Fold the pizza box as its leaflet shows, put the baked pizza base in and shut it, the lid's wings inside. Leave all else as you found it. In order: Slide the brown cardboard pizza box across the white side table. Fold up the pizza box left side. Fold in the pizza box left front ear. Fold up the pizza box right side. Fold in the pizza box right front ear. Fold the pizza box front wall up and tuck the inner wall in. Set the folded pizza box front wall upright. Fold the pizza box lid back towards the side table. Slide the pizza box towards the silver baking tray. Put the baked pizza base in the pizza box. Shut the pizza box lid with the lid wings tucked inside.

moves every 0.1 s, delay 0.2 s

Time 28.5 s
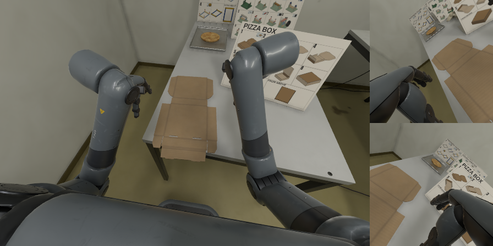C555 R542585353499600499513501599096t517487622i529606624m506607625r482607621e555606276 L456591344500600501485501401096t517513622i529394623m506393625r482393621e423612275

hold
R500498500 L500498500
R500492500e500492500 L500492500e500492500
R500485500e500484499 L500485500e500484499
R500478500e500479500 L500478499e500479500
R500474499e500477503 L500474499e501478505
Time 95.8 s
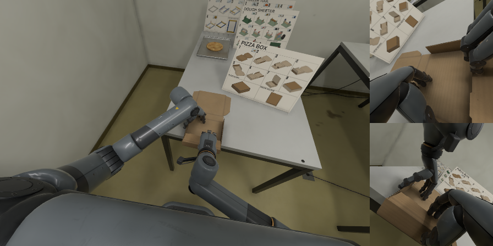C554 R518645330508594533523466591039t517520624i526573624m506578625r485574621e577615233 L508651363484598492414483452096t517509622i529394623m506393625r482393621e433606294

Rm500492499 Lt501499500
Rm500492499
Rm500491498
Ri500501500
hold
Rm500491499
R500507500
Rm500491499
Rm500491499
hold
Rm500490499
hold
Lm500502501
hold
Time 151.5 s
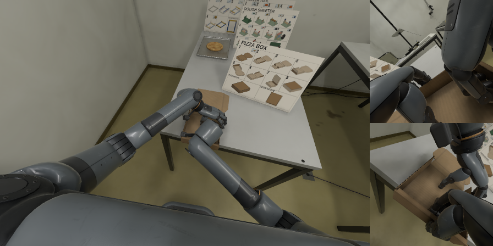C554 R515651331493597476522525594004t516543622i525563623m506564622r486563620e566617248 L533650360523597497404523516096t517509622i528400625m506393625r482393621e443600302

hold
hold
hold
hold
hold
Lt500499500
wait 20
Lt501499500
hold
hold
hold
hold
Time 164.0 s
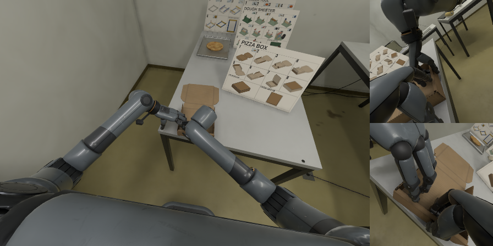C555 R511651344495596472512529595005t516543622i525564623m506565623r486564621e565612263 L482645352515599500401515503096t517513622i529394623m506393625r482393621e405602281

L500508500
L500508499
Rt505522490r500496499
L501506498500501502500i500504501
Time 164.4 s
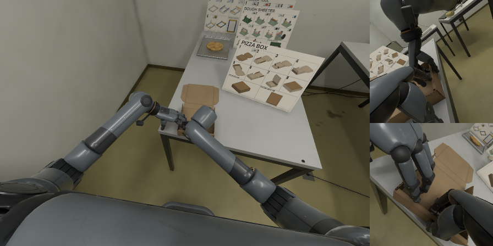C555 R511651344495596472512529595005t516543622i525564623m506565623r486564621e565612263 L482646353517599500401517503096t517513622i529391622m506393625r482393621e406602281

Li500505502
hold
Li499505502
Li499506502
L500505498
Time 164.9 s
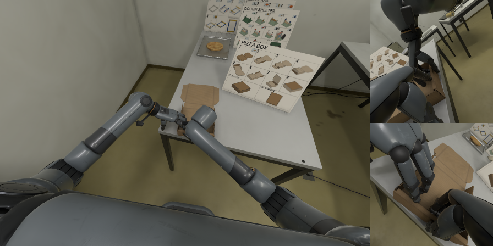C555 R511651344495596472512529595005t516543622i525564623m506565623r486564621e565612263 L482646353517598500402517503096t517513622i529392623m506393625r482393621e406603280

L500501498
L500496497i499506502
L499494496
R500503500499500500500 L499494497
L500497499
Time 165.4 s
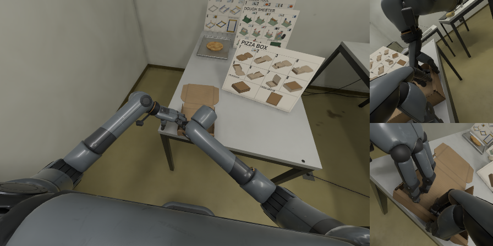C555 R511651344495596471512529595005t516543622i525564623m506565623r486564621e565612263 L482645352517599500401517503096t517513622i529395624m506393625r482393621e405602280

L501501500i500498499
L500506500i500496499
L500509500
L500510500
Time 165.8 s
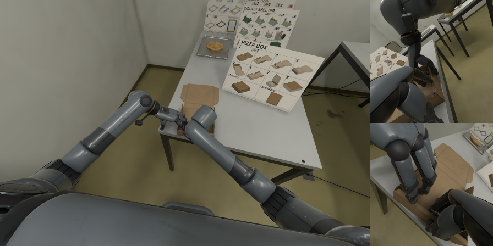C555 R511651344495596471512529595005t516543622i525564623m506565623r486564621e565612263 L482644351515599500401515504096t517513622i529398625m506393625r482393621e404602280

L500511500i500499500
R500504500 L501513500
L501515500
L501515500
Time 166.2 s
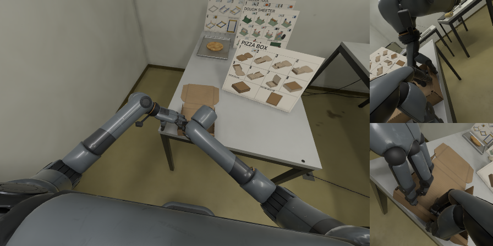C555 R511651344496596472512529595005t516543622i525564623m506565623r486564621e565612263 L482646351517599500402517504096t517513622i529393623m506393625r482393621e405602280

Li500503501
L501513501i499505502
R500504500 Li499506502
L501512501
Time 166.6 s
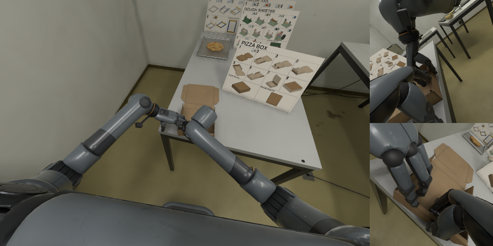C554 R511651344496596472512529595005t516543622i525564623m506565623r486564621e565612264 L482647351519598500402519505096t517513622i529390622m506393625r482393621e405603280

Li499507503
L500511501i499507503
L500506501i499507503
L500500502i499508503
L500496502i499508503
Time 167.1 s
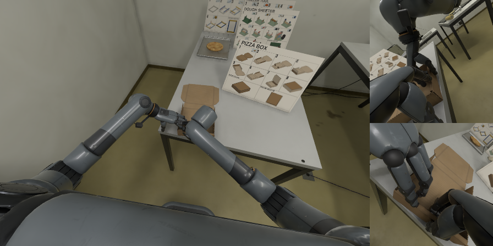C554 R511651344495596472512529595005t516543622i525564623m506565623r486564621e565612264 L482647351520598500402520505096t517513622i529391622m506393625r482393621e405603280

L499493503
L499495503
L500499502
R500505499499500500500 L500504501i500496499
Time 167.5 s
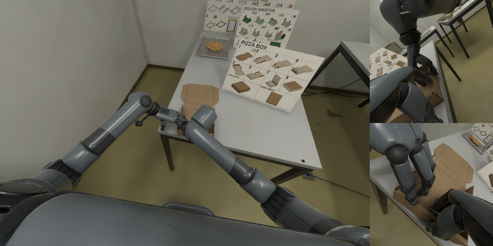C555 R511651344495596472512529595005t517543622i525564623m506565623r486564621e565612263 L482644351516599499401516504096t517513622i529398625m506393625r482393621e404602280

R500506499 L499508501i501495498
R500507499 L499511500i501495498
R500509499 L500513500i500495498
R500510499 L501515501
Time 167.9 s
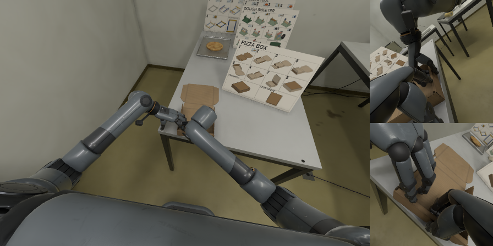C555 R511651344495596472511529595005t517543622i525564623m506565623r486564621e565612263 L481645352516599500401516504096t517513622i529397625m506393625r482393621e405602280

R500510499 L502517501
R500511499 L502517501
hold
Rt504524488m500498499r500498500 Li500503501
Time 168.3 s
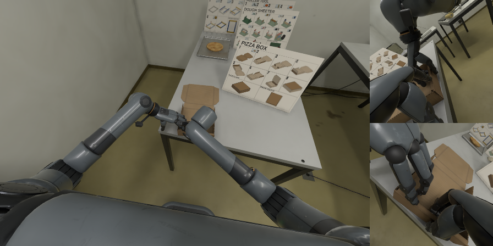C554 R511652345496596473512528595005t516543622i525564623m506565623r486564621e565612264 L482647352519598500402518505096t517513622i529391622m506393625r482393621e405603281

L501514502i500505502
hold
Li499507503
hold
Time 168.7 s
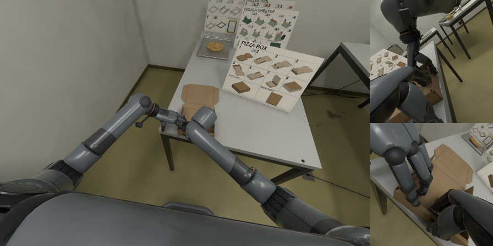C554 R511652345496596473512528595005t516543622i525564623m506565623r486564621e565612264 L482647352520598500402520505096t517513622i530389621m506393625r482393621e406603281

Li499508503
R500510500t503518492i499493498r500498500 Li499509503
R500509500t501506498i500498500m500499500r500499500 Li499510503
R500507500t500499500i500501500m500501500r500501500 Li499512504
R500505500t500499500i500501500r500501500
R500503499t500499500i500501500m500502500r500502500 Li499513505
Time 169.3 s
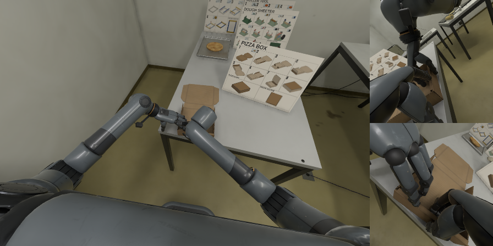C554 R511652345496596472512528595006t516543622i525565623m506565623r486564621e565612264 L482647352520598500402520505096t517513622i530389621m506393625r482393621e406603281

R500502499 Li499514505
R500501500 Li498515505
Li498515505
Li498515505
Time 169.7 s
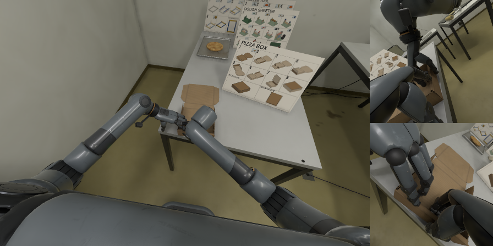C554 R511651344496596472512529595009t516541622i525567623m506568623r486567621e565612264 L482647352521598500402521505096t517513622i529390622m506393625r482393621e406603280

Li498516505
hold
Rr500499499 Li498516505
Rm500499500
hold
Ri500498500 L498515502i498516504
Ri500497499r500498500 Li498517505
R500502503
R501502505m500498499
L498512502
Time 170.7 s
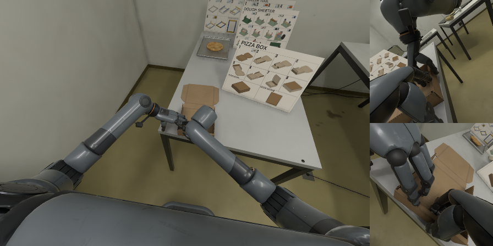C554 R511651344495596471512529595010t516541622i525567624m506568623r486567620e565612264 L483647352521598499402521505096t517513622i529392623m506393625r482393621e406603280

Rm500500499 L498509502i498518505
R500501502t500501499m500501500r500501500 L498507502
Rm500500501 L497505502
Rm500498501 L496504502
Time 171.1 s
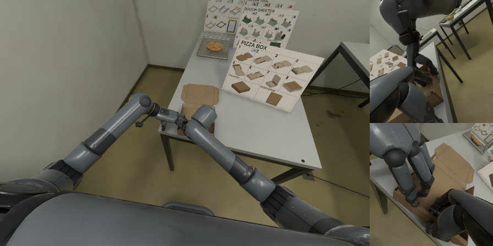C554 R511651344495596471512529595010t516540623i525566623m506566622r486565621e565612264 L483646352520598499402520505096t517513622i529394624m506393625r482393621e405603280

Rt500502499i500499500m500497500r500499500 L496503502i499513503
Rm500496499 L497503501i499512503
Li499509502
Ri500499500m500496499 Li499506501
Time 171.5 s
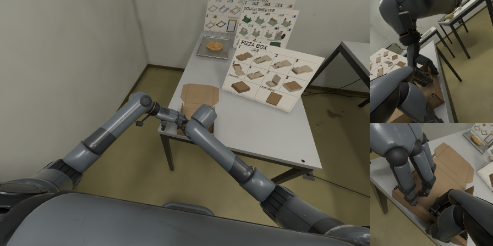C555 R511651344495596471512530595009t516540622i525566623m506566623r486566621e564612264 L482645351518598500402518504096t517513622i528400625m506393625r482393621e405602280

Li500505501
Rt500503499 Li500503501
Rm500496499 Li500502500
Li500501500
Rm500495499 Li500501500
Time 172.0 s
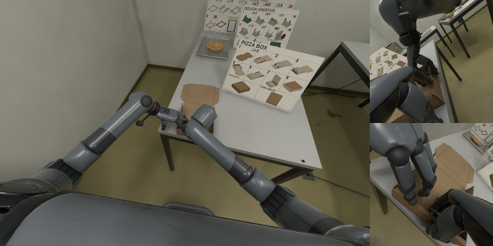C555 R511651344495596471512530595009t516540622i525566623m506565623r486565621e564612264 L483645351517599500402517504096t517513622i528400625m506393625r482393621e405602280

Rt500504499 Li500501500
Ri500500501 L497508501i500500499
L497511502i500499499
Rm500495498 L498513502i500499499
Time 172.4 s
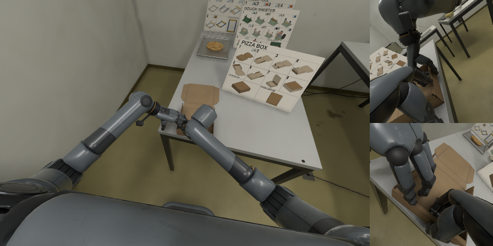C555 R511651344495596471512530595008t516540622i525566623m506564623r486565621e564612264 L482645351517599500401517504096t517513622i529398625m506393625r482393621e405602280

Ri500500499 L499515501i500500499
Rt501504499 L499517501i500500499
L500518501i500500499
R501501501t501504500
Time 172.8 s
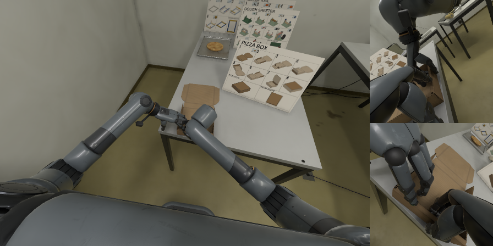C554 R511652345496596471512529595008t516541622i525566623m506564623r486565621e565612264 L482646352519598500402519505096t517513622i529394623m506393625r482393621e406602281

Rm500494497
Rm500493497 Li500502500
hold
Rm500493497
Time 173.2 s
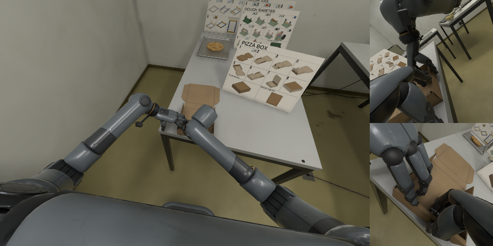C554 R512651345496596471512529595007t516541623i525566623m506564623r486565621e565612264 L482647352521598500402521505096t517513622i529391622m506393625r482393621e406603281

Rt500503498
Li500504501
Rt500493499i501506501m500499498r500504500 L501512500
R499501501t501485500i501510502m500501499 L501508500
R499499501t501482500m500503500 L500505501
R500499502t501487501i501510502m500503501 L500502501i500504501
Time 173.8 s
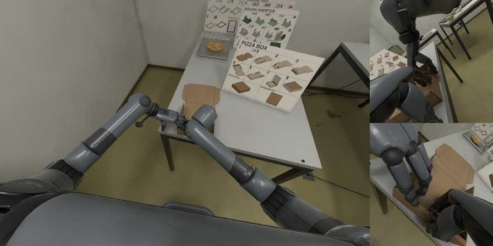C554 R512652345496596471512529595009t516540622i525567623m506564623r486566621e565612264 L482647352521598500402521505096t517513622i529390622m506393625r482393621e406603280

Rt500495501i501509501m500503501 L500499501
Rt500499501i501508500m500503501r500501500 L499496501i500502500
R500501501i501508500m500501501 L498493501i500500499
Rm500500501 L499491500
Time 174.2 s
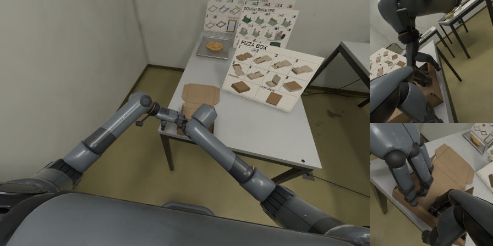C555 R511651345495596471512529595030t517524623i526573625m506568623r485569621e565612264 L482645352518598499402518504096t517513622i529394623m506393625r482393621e405602280

L500492500
L500494500
Ri500505501
Ri500504501
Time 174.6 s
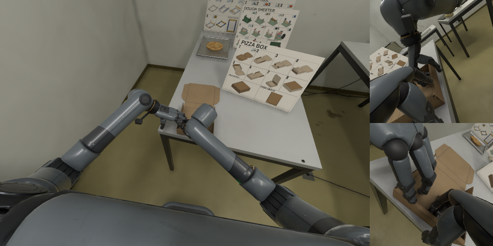C555 R511650344495596471512529595033t517524623i526577624m506569624r485570621e564612264 L482642351515599500401515504096t517513622i529398625m506393625r482393621e404601281

L501501501
hold
R500501500t500501500i500500501m500499500r500499500 L500501501
R500491500502500500500i500496500 L495501505500502500500
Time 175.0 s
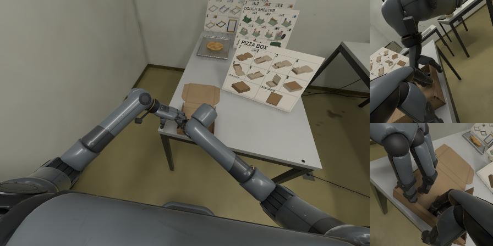C555 R511650344495596471512529595032t517524623i526577625m506569624r485570621e564612264 L482641352515599500401515504096t517513622i529398625m506393625r482393621e404601281

R500482501505501499500i499495500 L492502510500503500500
R500481501510501498500i499493499 L495501508
R500485500514502498500t500499500i500497500
R500488499516502498500t500504500m500499500 L500500499
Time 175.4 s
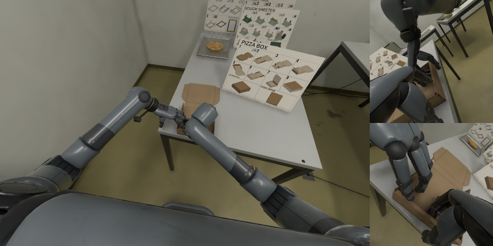C555 R511646345496597474512526596030t517525623i526574625m506568624r485569621e565612263 L480642354515599499401515506096t517513622i529398625m506393625r482393621e404600282

R498490498516502498500t500501500i500498500m500500501
R493494494510501498500t500502500m500499500
R488498490t500498500m500501500
R490504492i500499500 L499506500
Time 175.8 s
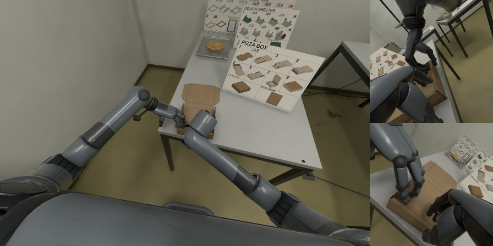C555 R511641345499600497516503599026t517527623i526571625m506568624r485569621e568613259 L480642354515599499401515507096t517513622i529398625m506393625r482393621e404600283

R496509497t500499500m500501500 L500512500
R500510500 L501513500
R501511500e504499499 L500512500
R500513499 L500514499i500495498
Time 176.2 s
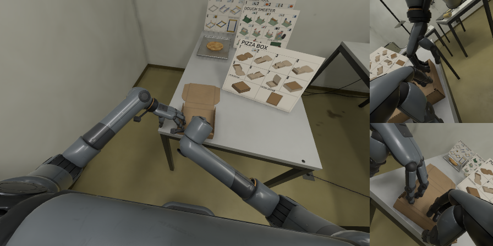C555 R508642343500600500516500599027t517525623i525569625m506568624r485569621e567614257 L480644354515599499401515506096t517513622i529398625m506393625r482393621e405601283

R500514499 L500514499
R500514499 L501511499
Rm500506505 L500505500i500496499
Rm500509506 L500502500500501501500
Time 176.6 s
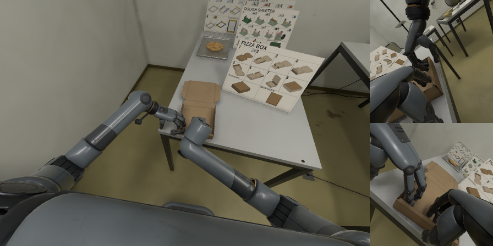C555 R508644343500600501516499599023t517525623i525569625m506562620r485569621e568614257 L480649355516599499401516506096t517513622i529395624m506393625r482393621e406602283

Rm500511507
Rm500513508 Li500498499
R501511499m500515509
Rm500517509
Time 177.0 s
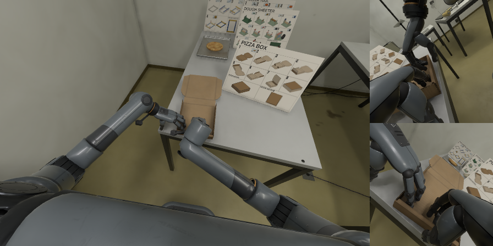C555 R508644343500600501516499599022t517525623i525569625m506559618r485569621e568614257 L480650355515599499401515507096t517513622i529393623m506393625r482393621e406602283

Rm500519510
Rm500520510 Li500499500
Rm500522510
Rm500523509
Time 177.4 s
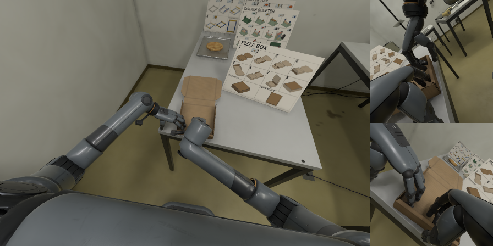C555 R508644343500600501516499599022t517525623i525569625m506560619r485569621e568614257 L480650355515599499401515507096t517513622i529393623m506393625r482393621e406602283

Rm500524509
Rm500524509 L500501500i500501500
Rm500524508
Rm500493498
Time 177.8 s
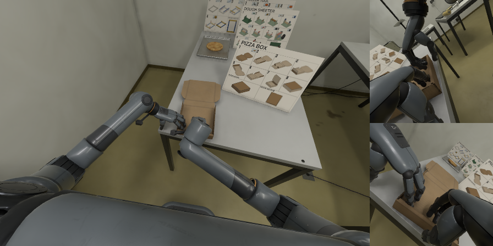C555 R507643343500600502516498599024t517525623i525569625m506564622r485569621e568614257 L480650355515599500401515506096t517513622i529393623m506393625r482393621e406602283

Rm500484495
Rm500484495
hold
hold
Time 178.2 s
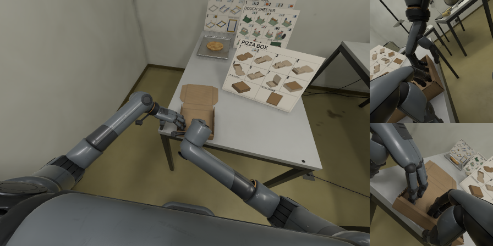C555 R508647343500600500516500599031t517525623i525569625m506577628r485569621e568614256 L480650354515599499401515507096t517513622i529394623m506393625r482393621e406602282

hold
hold
hold
hold
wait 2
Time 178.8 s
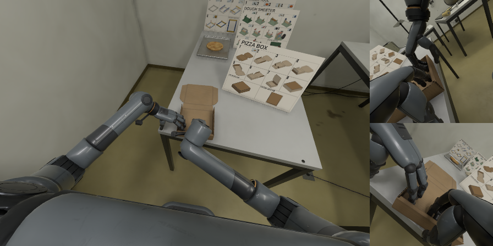C555 R508647342500600499516501599027t517525623i525569625m506569625r485569621e568614256 L480650354515599499401515507096t517513622i529394623m506393625r482393621e406602282

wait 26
R501489504502498500500t500496500i500504500m500504500r500504500 L500485500
R503481508504496500500 L500469500
R503492506m500503500 L500454500
R501510502 L500445500500499500500
R500518500 L501440503499495502500
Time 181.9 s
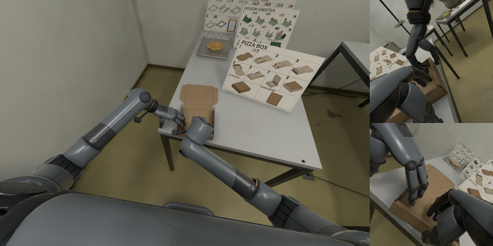C555 R508643344500600502513498599032t517523623i526571625m506572625r485572621e569613257 L480643354515599499401515507096t517513622i529394623m506393625r482393621e405600283

R499517500 L501444504499492504500
R500511500 L501466503500494503500
L501489501
L500499500
